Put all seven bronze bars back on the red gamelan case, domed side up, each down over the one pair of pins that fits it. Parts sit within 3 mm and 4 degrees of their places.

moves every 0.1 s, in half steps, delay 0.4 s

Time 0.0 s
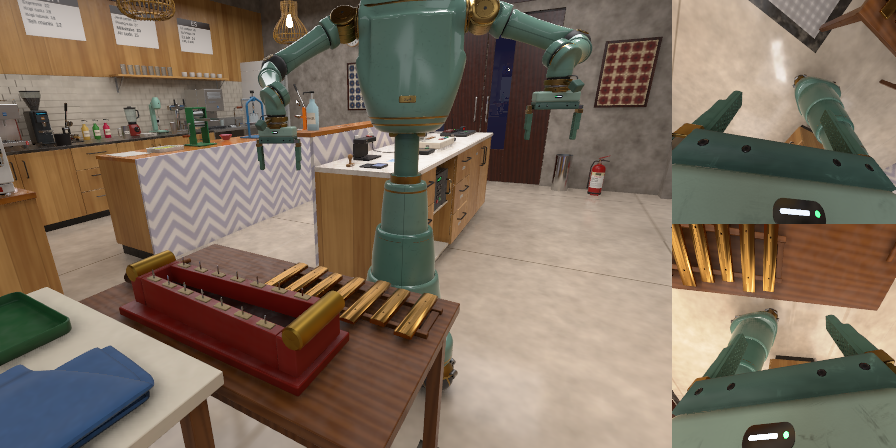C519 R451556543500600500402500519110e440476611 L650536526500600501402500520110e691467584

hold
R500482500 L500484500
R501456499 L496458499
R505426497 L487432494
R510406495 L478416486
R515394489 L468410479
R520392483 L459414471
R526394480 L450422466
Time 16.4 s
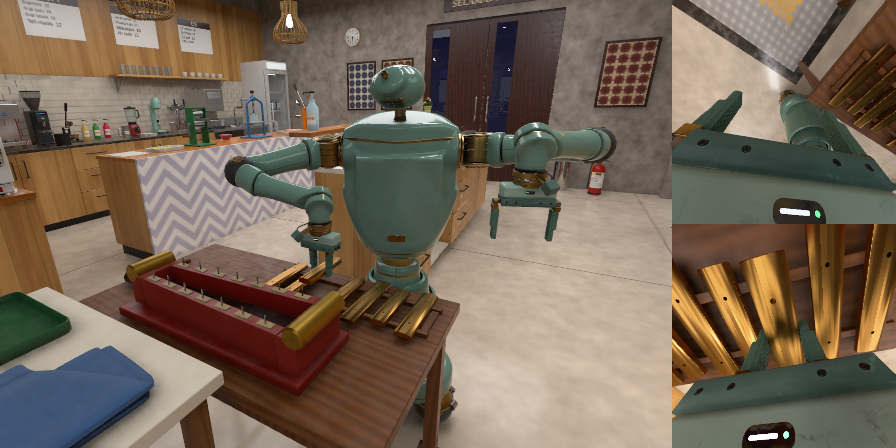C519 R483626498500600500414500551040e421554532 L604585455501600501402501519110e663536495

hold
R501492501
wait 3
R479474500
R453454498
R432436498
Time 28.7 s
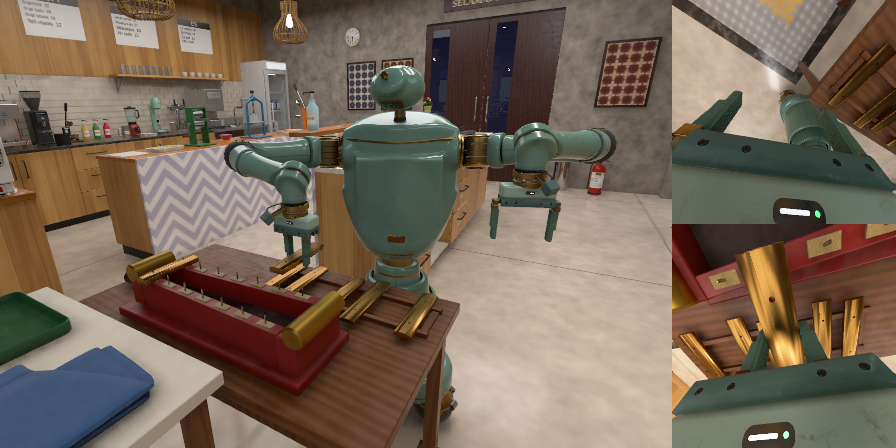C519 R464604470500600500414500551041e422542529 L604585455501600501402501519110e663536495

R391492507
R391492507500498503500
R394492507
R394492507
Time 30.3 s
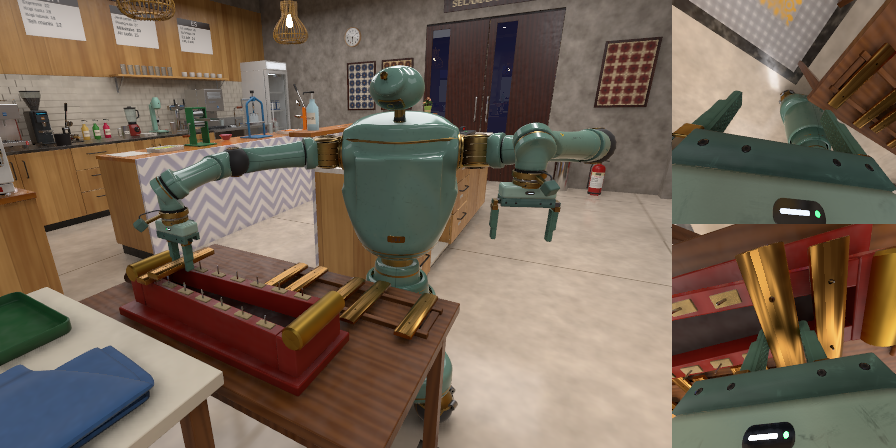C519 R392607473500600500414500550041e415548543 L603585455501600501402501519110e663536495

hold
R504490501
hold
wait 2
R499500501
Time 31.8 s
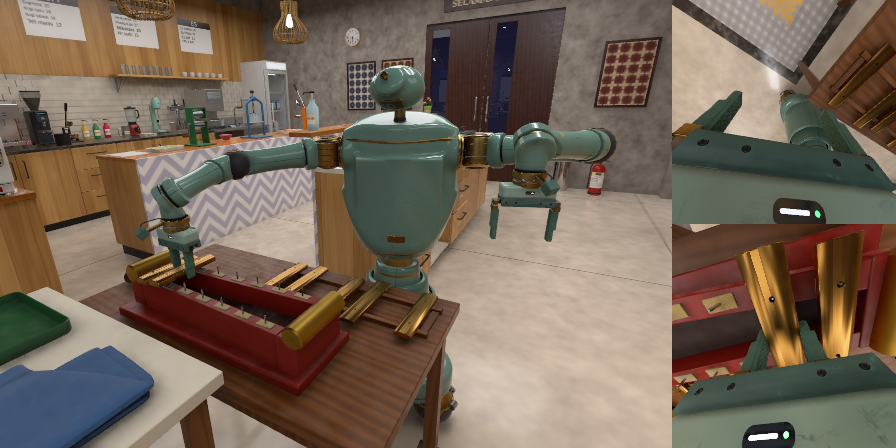C519 R393613473500600500414500550041e415550542 L603585455501600501402501519110e663536495

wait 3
R500494503
hold
hold
R500498503500500500514
R500498503500500500510
R502500504
hold
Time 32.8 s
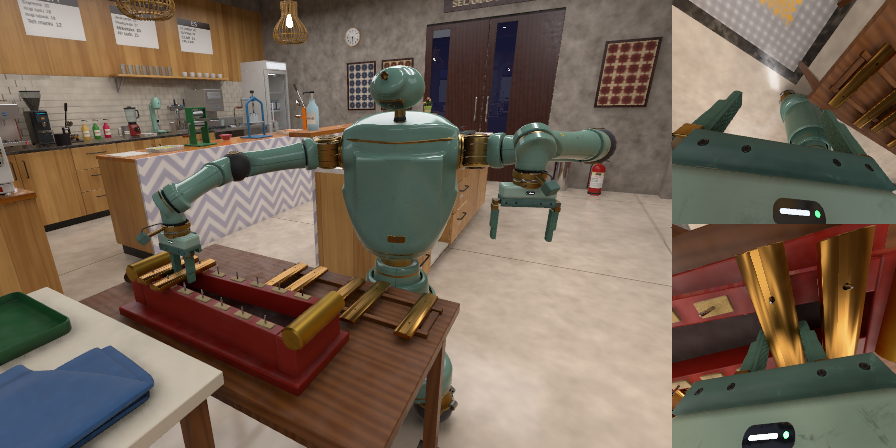C519 R392616473500600500414500550041e415551542 L604585455501600501402501519110e663536495

R501488501
R501466501
R511446502
R529434504
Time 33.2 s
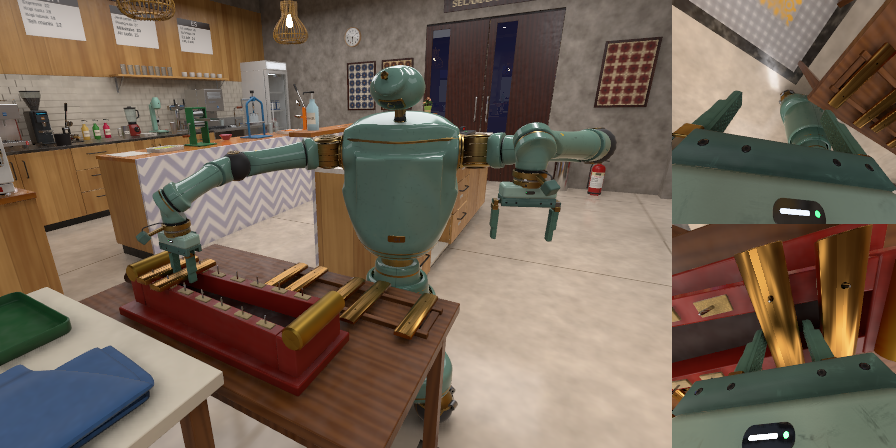C519 R392616474500600500414500551051e415551542 L604585455501600501402501519110e663536495

R554444508e491472525
R583466512
R601486516
R609498517
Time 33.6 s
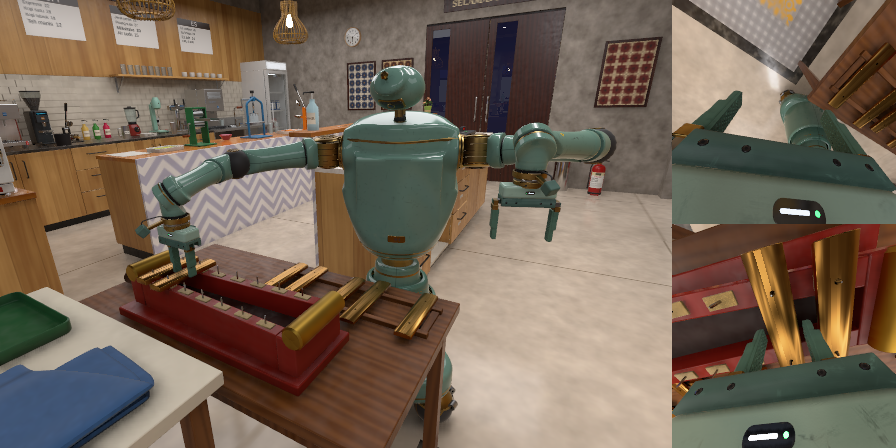C519 R393610474500600500414500551051e415549543 L604585455501600501402501519110e663536495

R611502517
R611504517
R609504517501500499508
R611502517
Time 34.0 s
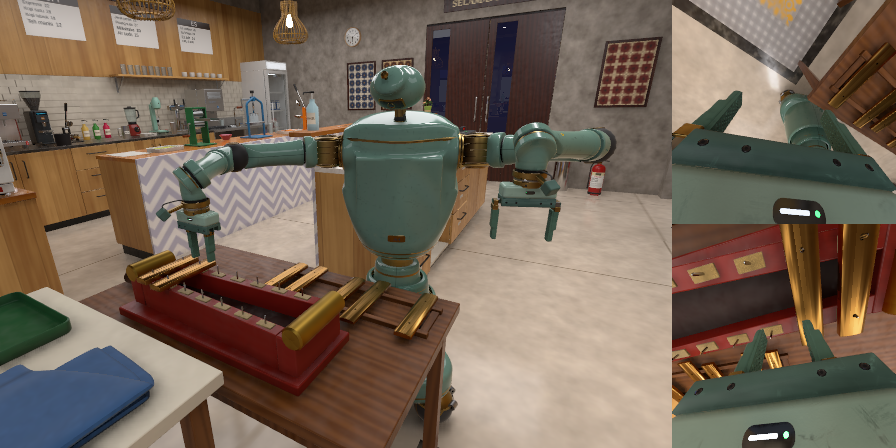C519 R409602476499600500414499550051e413545549 L604585455501600501402501519110e663536495

R611506517
R607512515
R607522515500500497500
R604532516e517502457
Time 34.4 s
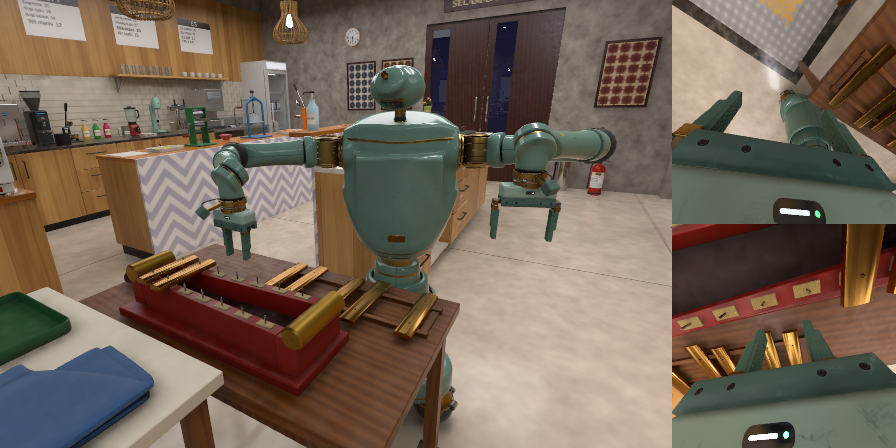C519 R431602479499600500414499551058e413545549 L604585455501600501402501519110e663536495

R599540516
R599546516
R597550515
R596550513
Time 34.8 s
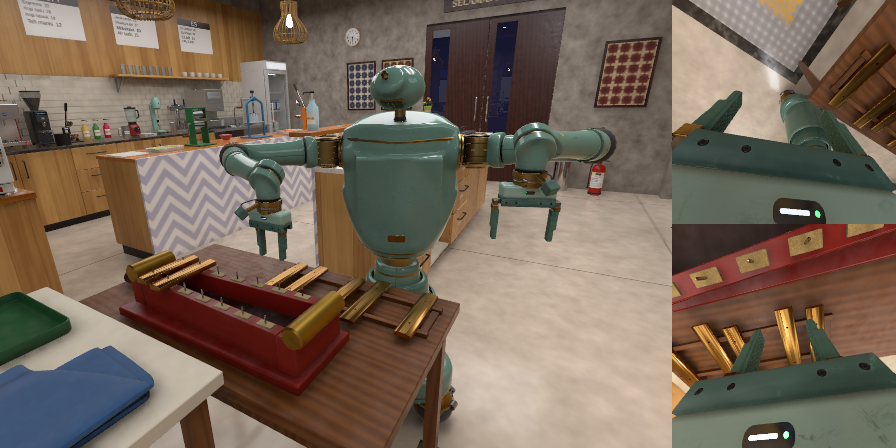C519 R454605482499600500414499551059e415545543 L604585455501600501402501519110e663536495

R594550515
R596552516499502499500
R586546512
R567534509
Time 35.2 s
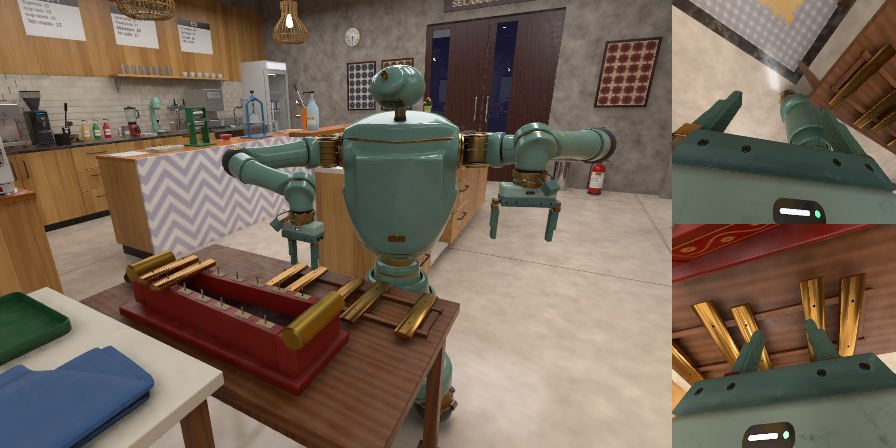C519 R475615485500600500414499551059e420547532 L604585455501600501402501519110e663536495

R543522506
R517508505
R503500503
hold
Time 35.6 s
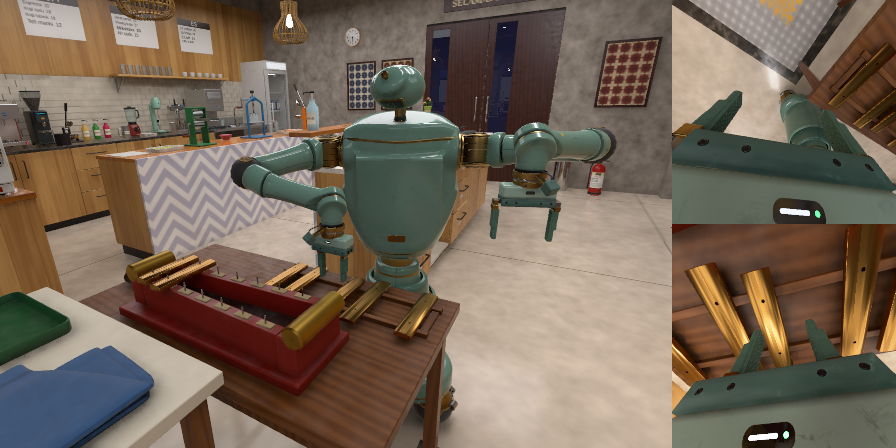C519 R494625488500600500414500552059e430553519 L604585455501600501402501519110e663536495

R500500500
R500512500
R500536500500502500500
R500552500
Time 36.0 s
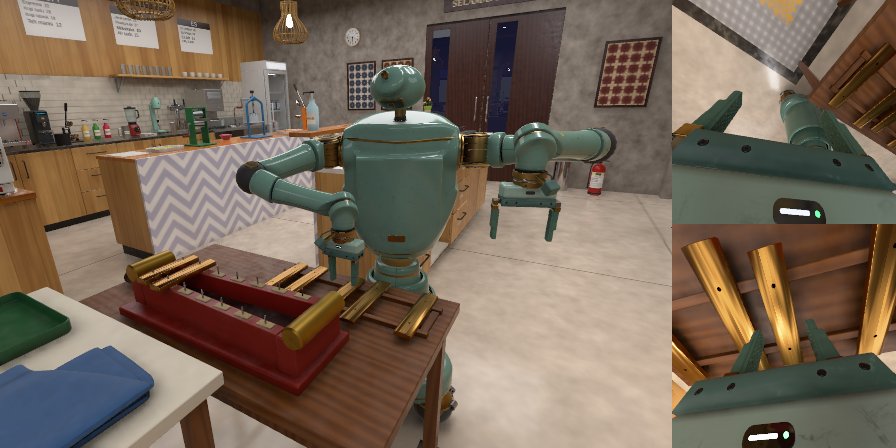C519 R499628489500600500414500552059e434556515 L604585455501600501402501519110e663536495

R500552500
R500540500
R500524500
R500510500
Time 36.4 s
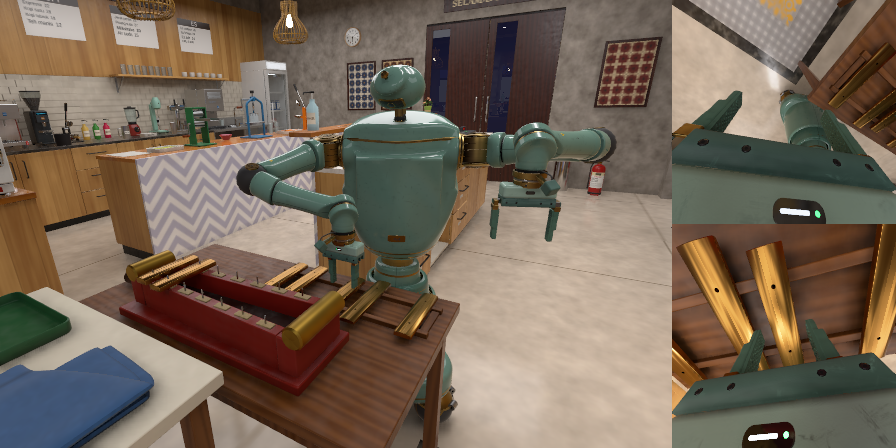C519 R499631489500600500415500552059e434558516 L604585455501600501402501519110e663536495

hold
R500500503
R499500501500500500460
R500500500500500500460
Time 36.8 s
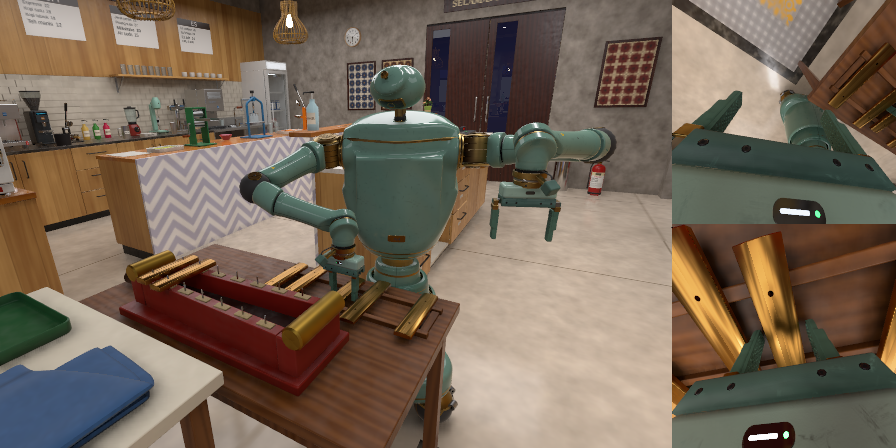C519 R499640489500600500415500552059e435563516 L604585455501600501402501519110e663536495

R500498500500500500460
R500498500500500500490
R500496500500500500490
R500478500500500500490
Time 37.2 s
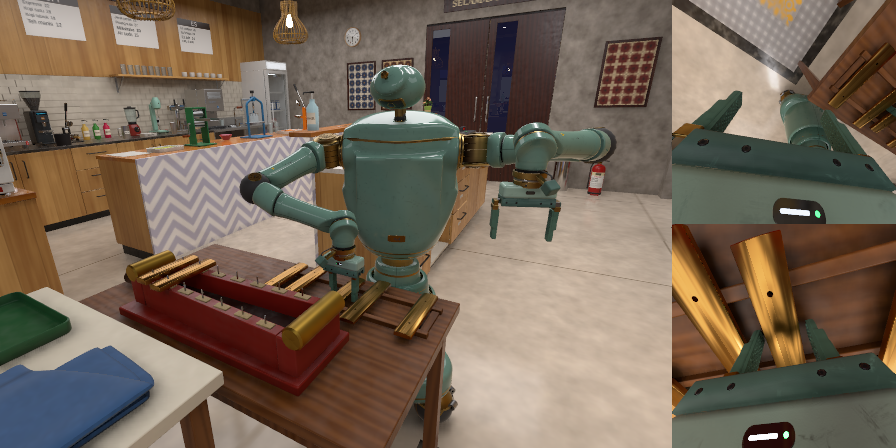C519 R499641489500600500415500552059e435564516 L604585455501600501402501519110e663536495

R501454501
R501426501
R501412501
R501436499
R501470499
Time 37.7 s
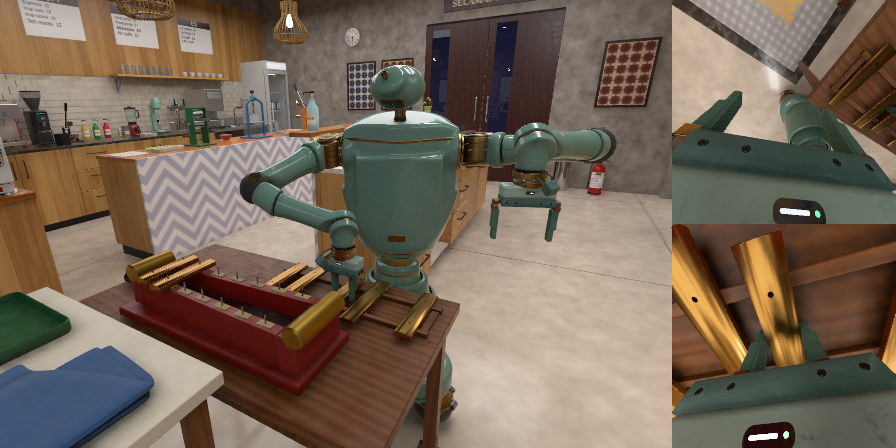C519 R499640489500600500415500552042e435563516 L604585455501600501402501519110e663536495

hold
hold
hold
hold
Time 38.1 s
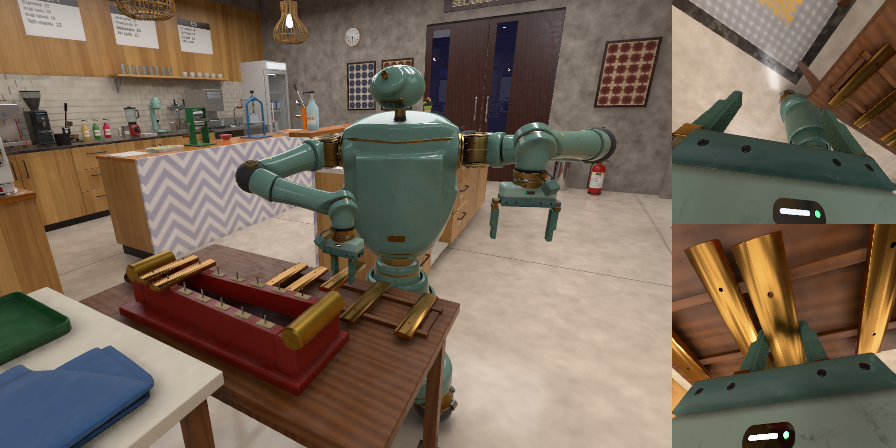C519 R499626489500600500415500552042e434554515 L604585455501600501402501519110e663536495

R480474498
R455452497
R433432494
R422424492
R416424489
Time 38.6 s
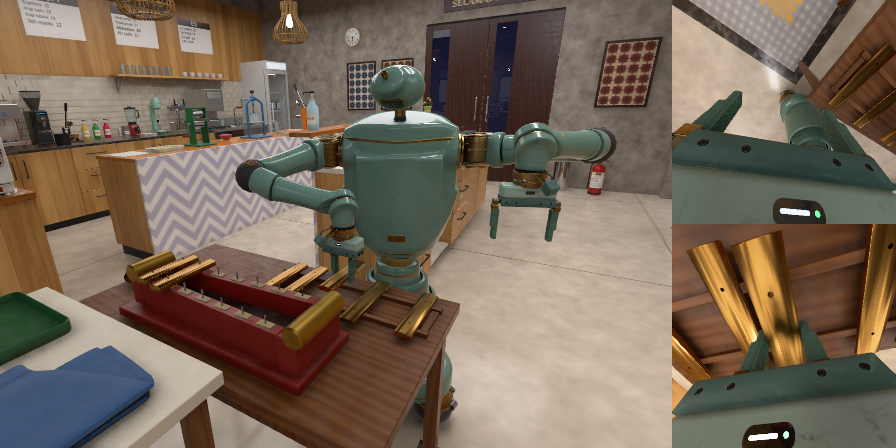C519 R499626489500600500415500552042e433553516 L604585455501600501402501519110e663536495

R410432486
R403448483
R395462476499498501500
R392476470
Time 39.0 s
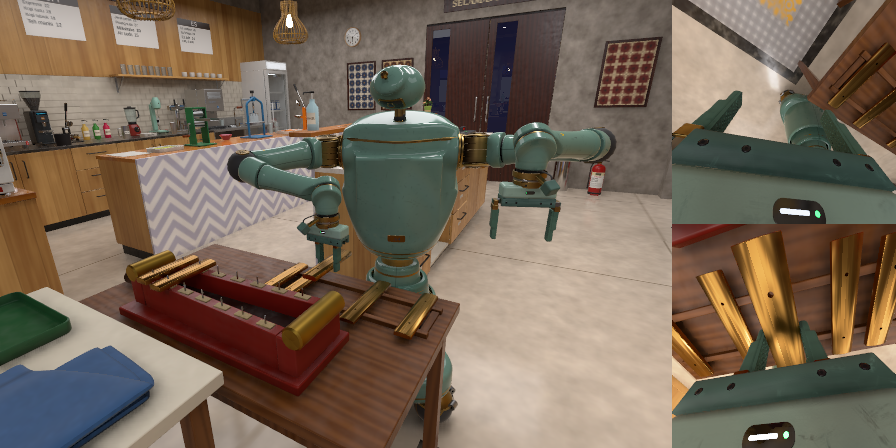C519 R487615487500600500415500552042e425547524 L603585455501600501402501519110e663536495

R392484468
R392490468
R391492469
R391492469
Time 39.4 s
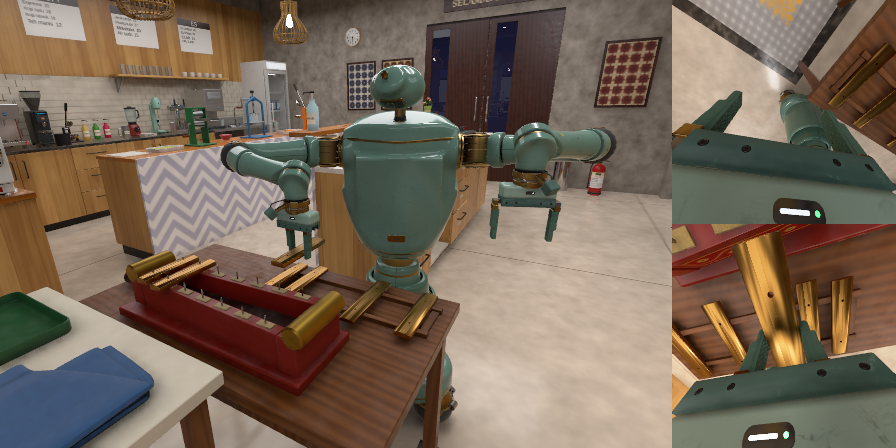C519 R467605483500600500414500551042e418543537 L604585455501600501402501519110e663536495

R391492466499500501500
R392492468
R394494469
R404496473499500501500
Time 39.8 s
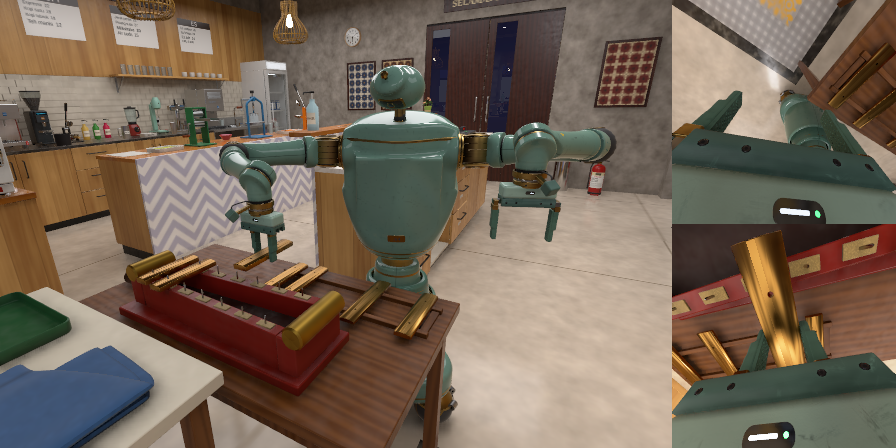C519 R444604476500600500414500551042e415544543 L603585455501600501402501519110e663536495

R417500476
R441506482
R463510488
R483504495
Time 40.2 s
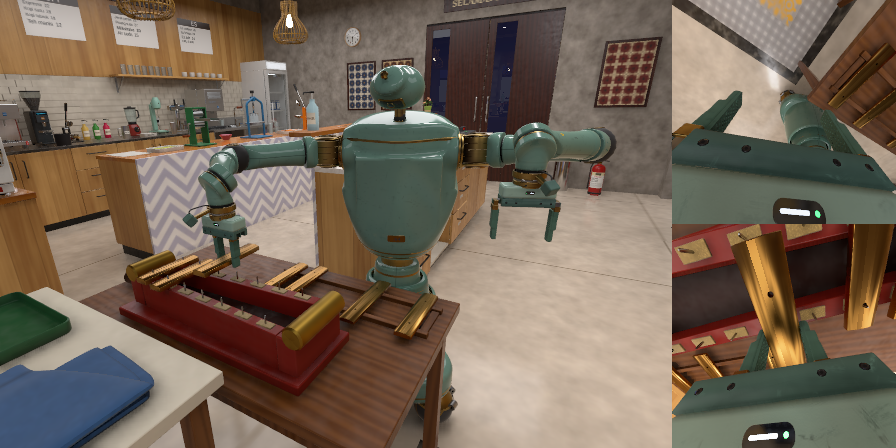C519 R422604469501600500414500551042e415545542 L603585455501600501402501519110e663536495

hold
hold
R500490503500500500500
hold
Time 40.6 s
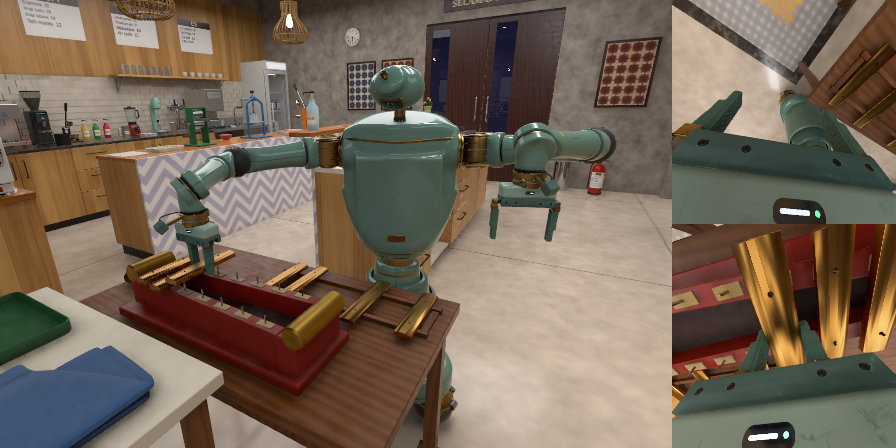C519 R408607465500600500414500550042e417547537 L603585455501600501402501519110e663536495

R501492501
R503498500
R503506500
R501512501
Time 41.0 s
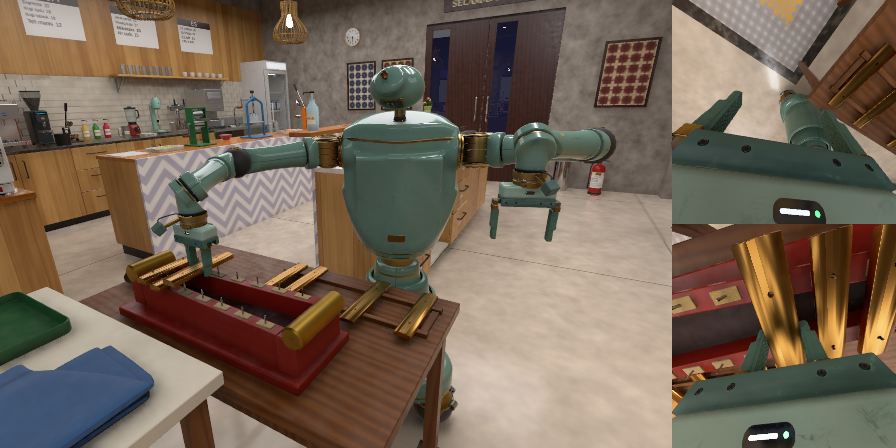C519 R407607465500600500414500550042e417547537 L603585455501600501402501519110e663536495

R501514501
R501516501
R501516501
R500514503
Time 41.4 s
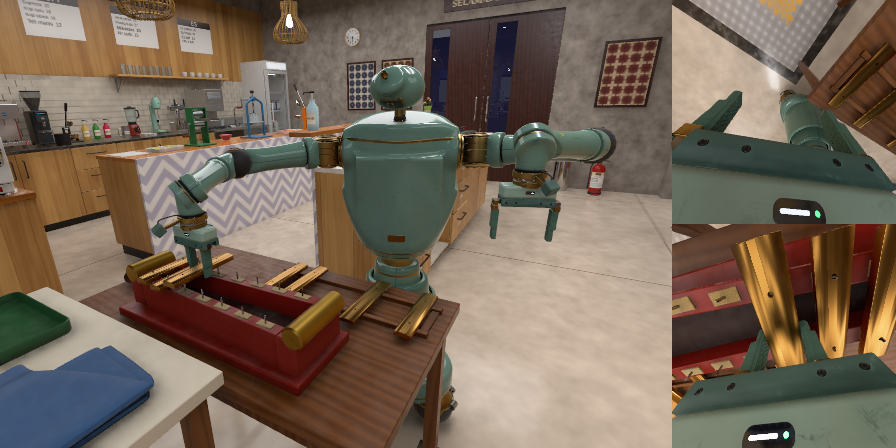C519 R407609465500600500414500550042e418548537 L603585455501600501402501519110e663536495

R500508503
R501500501
hold
hold
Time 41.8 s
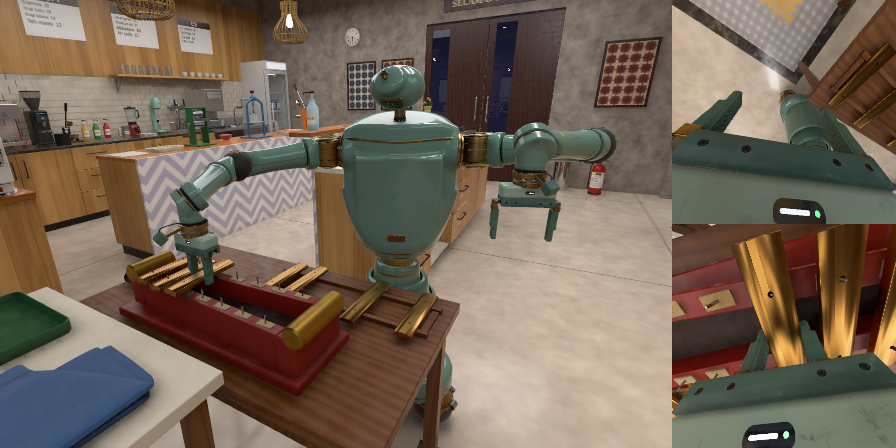C519 R407614465500600500414500550042e418550536 L603585455501600501402501519110e663536495

R500500503500500500514
R500500503500500500510
hold
hold
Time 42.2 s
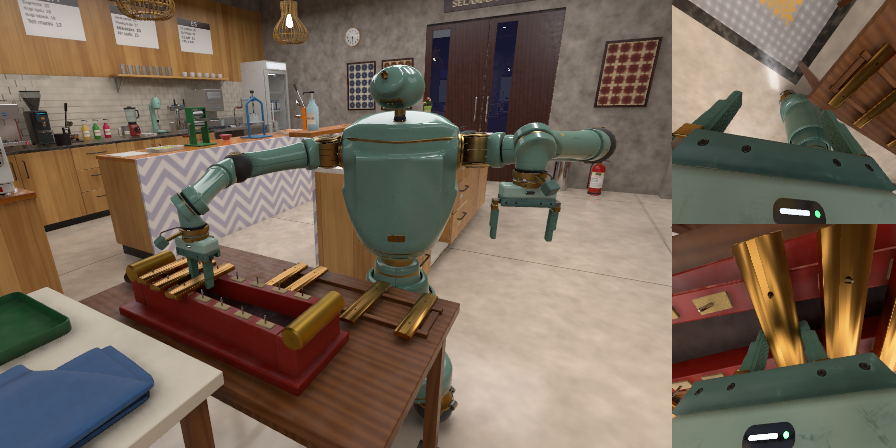C519 R407616465500600500414500550042e418551536 L603585455501600501402501519110e663536495

R501496501
R501476501
R502454504
R512440516
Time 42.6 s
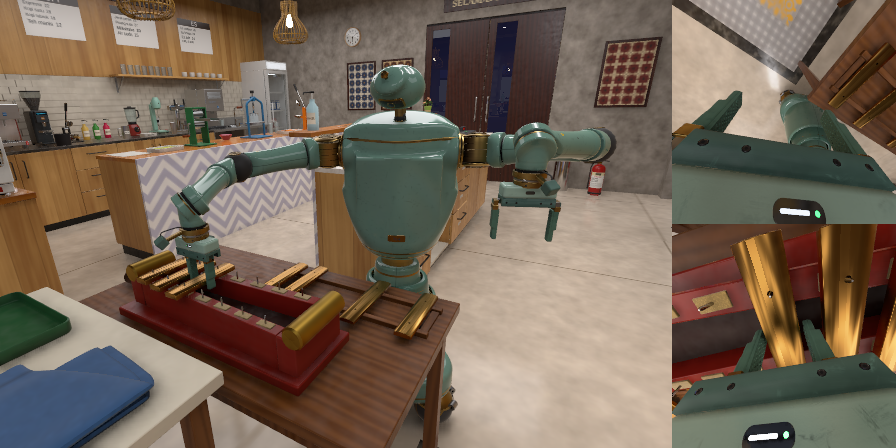C519 R407616465500600500414500550052e418551536 L604585455501600501402501519110e663536495

R527438533
R545456554
R559478572
R565496580
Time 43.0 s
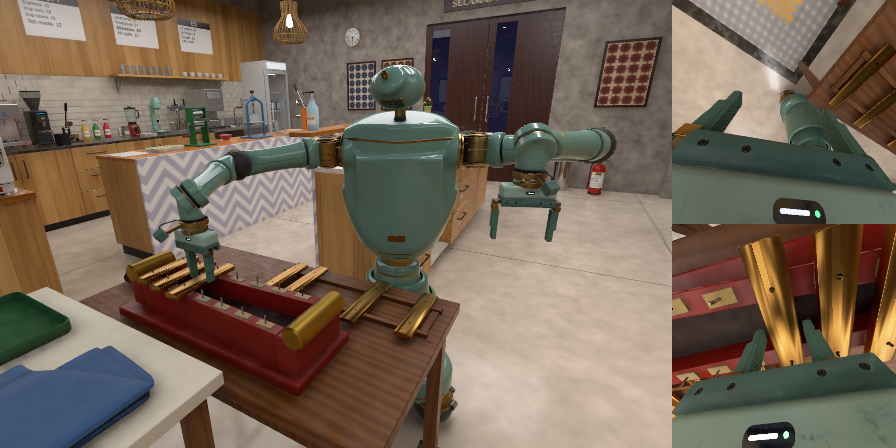C519 R408610465500600500414500550052e418549537 L604585455501600501402501519110e663536495

R568502583501500499508
R570510584
R567520581501502499500
R565534577
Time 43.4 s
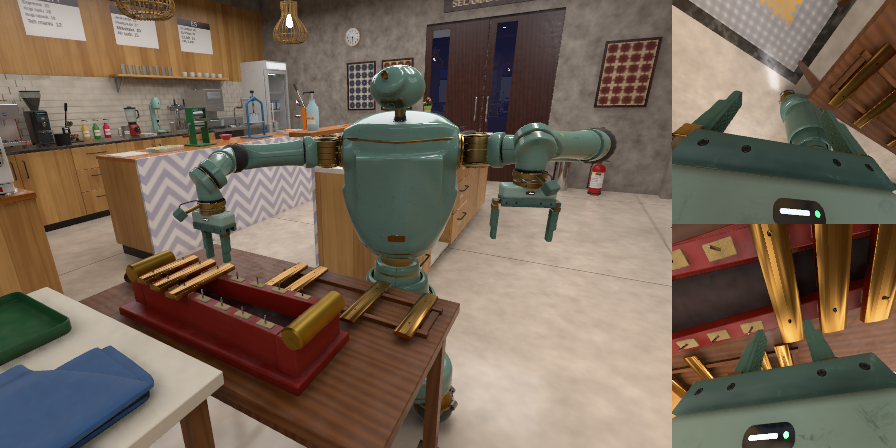C519 R418602477499600499414500550052e413546548 L604585455501600501402501519110e663536495

R562548575
R558558571
R557562568
R555564565501502499500
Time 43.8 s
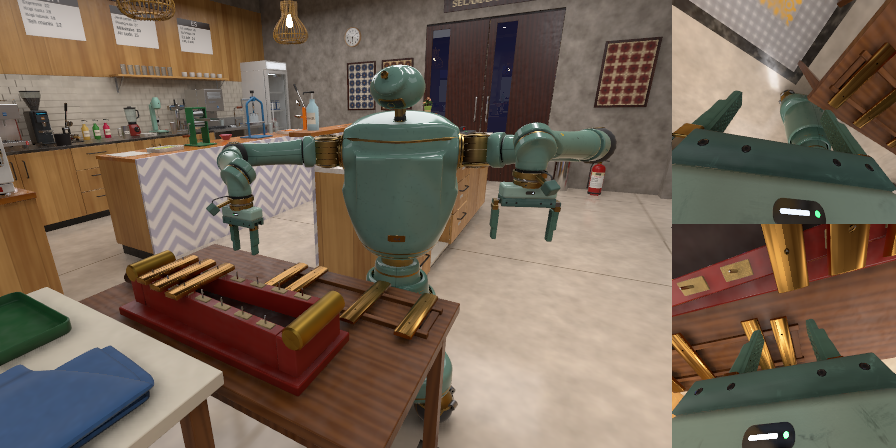C519 R432605494499600499414500551060e410546562 L604585455501600501402501519110e663536495

R553564564
R542552552
R532536537
R517518520
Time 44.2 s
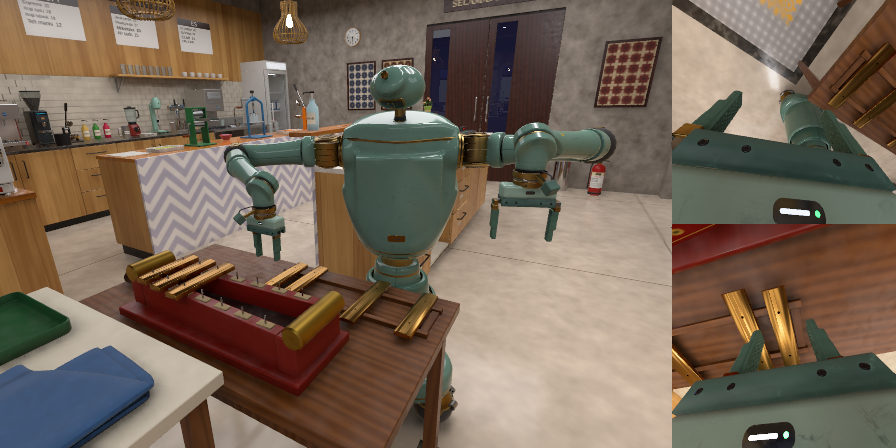C519 R444617508499600500414500551060e410548570 L604585455501600501402501519110e663536495

hold
hold
hold
hold
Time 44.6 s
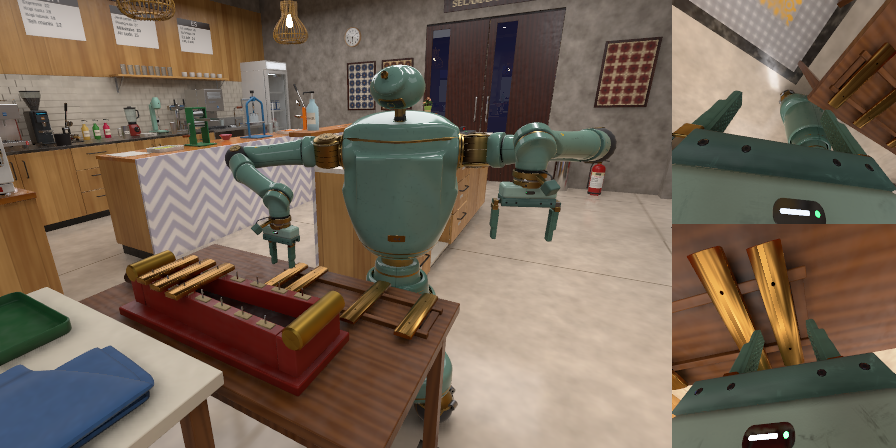C519 R452627518500600500415500552060e410550573 L604585455501600501402501519110e663536495

R500500500
R499502499
hold
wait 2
R499520499
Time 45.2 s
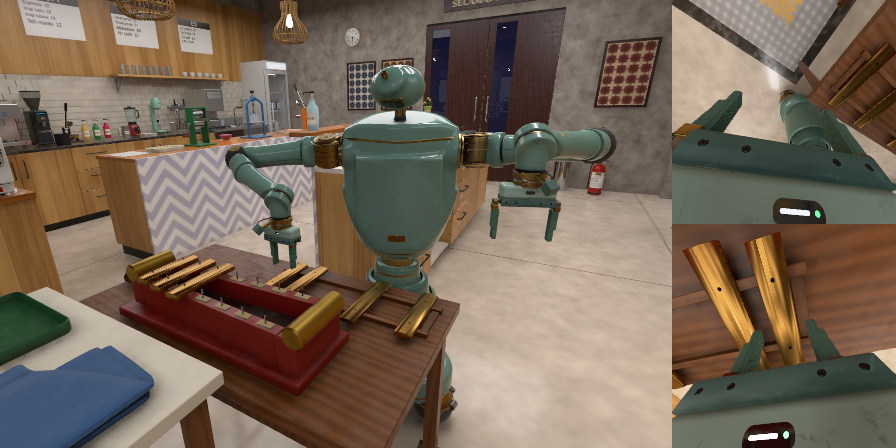C519 R452628518500600500415500552060e410550573 L604585455501600501402501519110e663536495

R497540495500498500500
R498550496
R499544499e500506482
R499530501
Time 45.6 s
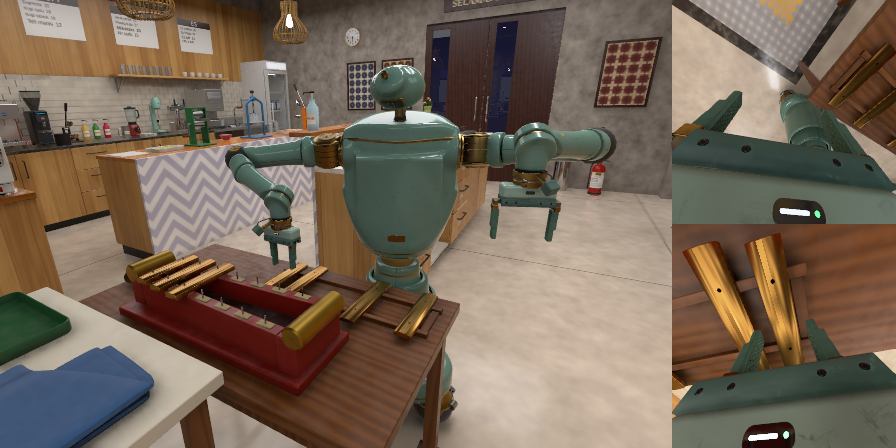C519 R452628518500600500415500552060e410550573 L604585455501600501402501519110e663536495

R500516500
hold
hold
hold
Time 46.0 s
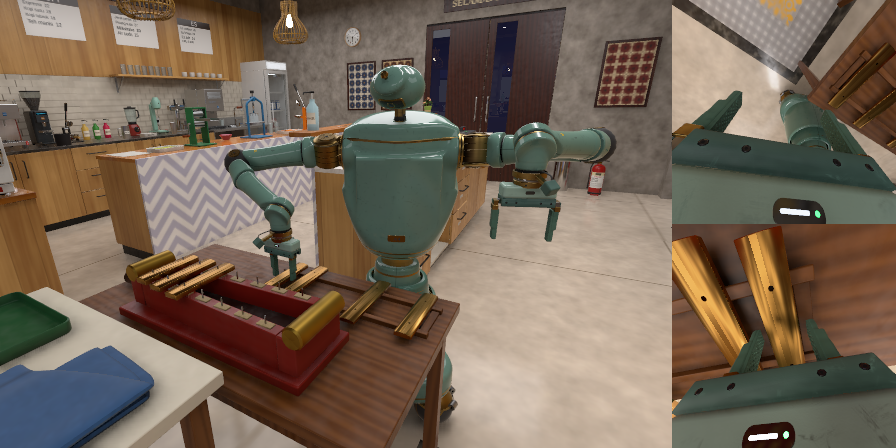C519 R452638517500600500414500551060e410553569 L604585455501600501402501519110e663536495

R500500500500500500460
R500500500500500500460
R500498500500500500460
R499498501500500500490
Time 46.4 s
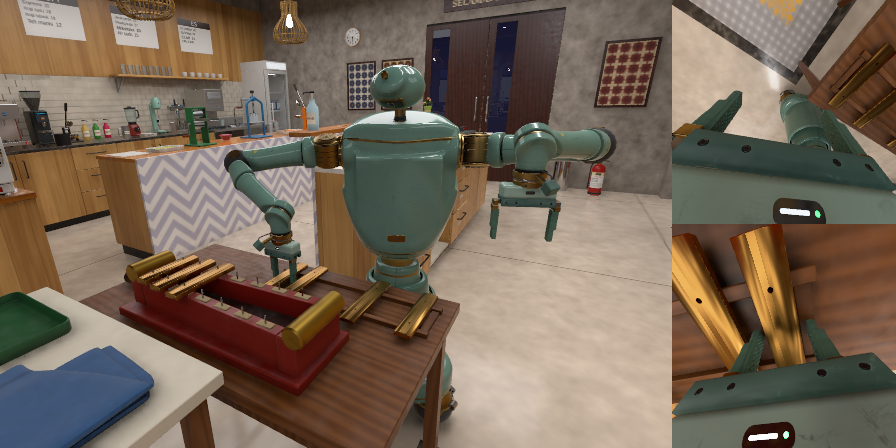C519 R452640517500600500414500551060e410553568 L604585455501600501402501519110e663536495

R499488501500500500490
R499468501500500500490
R501440499
R503420500
R503424500
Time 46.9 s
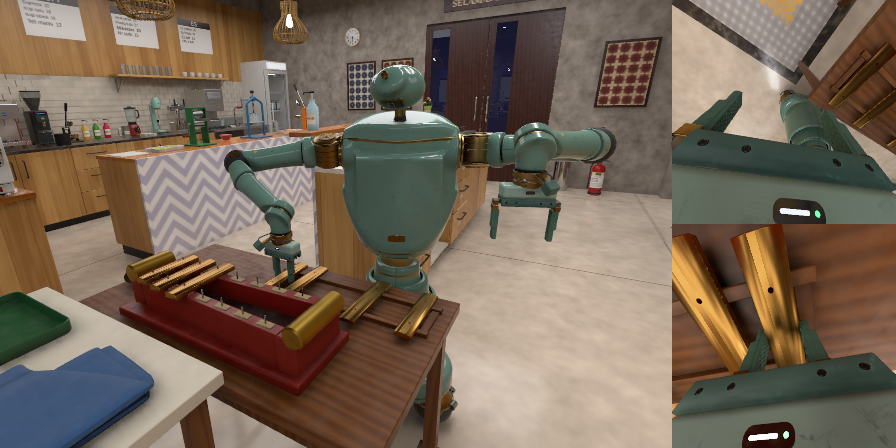C519 R452640517500600500414500551043e410553568 L604585455501600501402501519110e663536495

R500456500
hold
R500494500
hold
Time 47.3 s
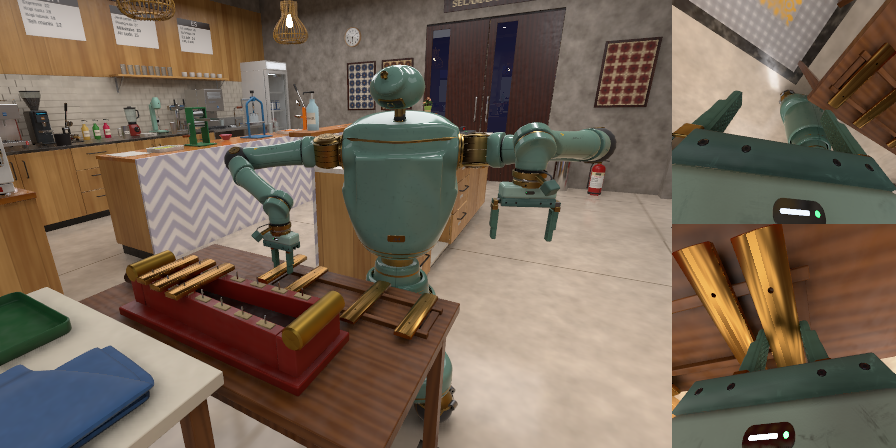C519 R451628517500600500414500551043e410549573 L604585455501600501402501519110e663536495

hold
hold
R503492500
hold
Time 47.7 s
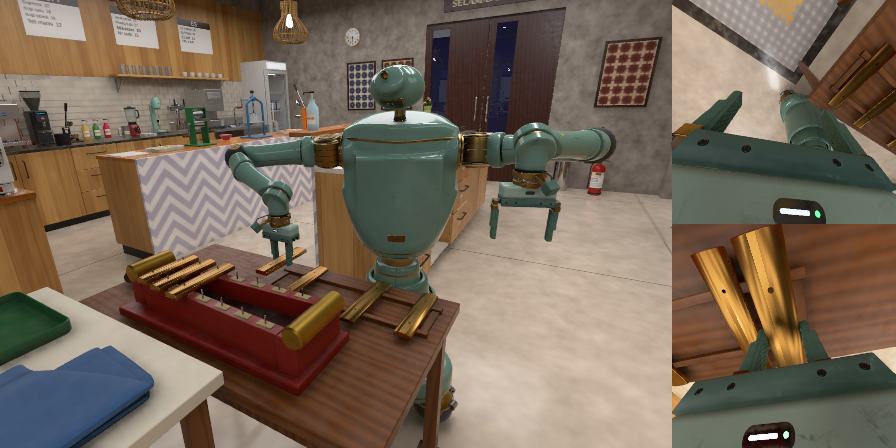C519 R451625517500600500414500551043e410549573 L603585455501600501402501519110e663536495

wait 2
R495468488
R489442471
R481420456
R477414445
